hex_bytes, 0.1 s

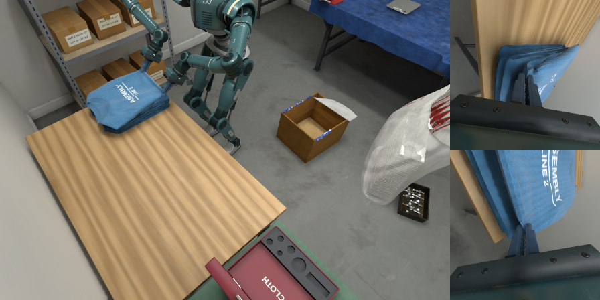R -448 977 1290, -53 71 -46, -55 -70 -45, 5. L -312 979 1122, -64 70 -32, -53 -70 -47, 4. Base. Camera 1871, 0 80 60, 100 0 0

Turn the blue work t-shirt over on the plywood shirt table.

7F37CA7F0800800800FFF7FF7C87F7800800800FFF800800800
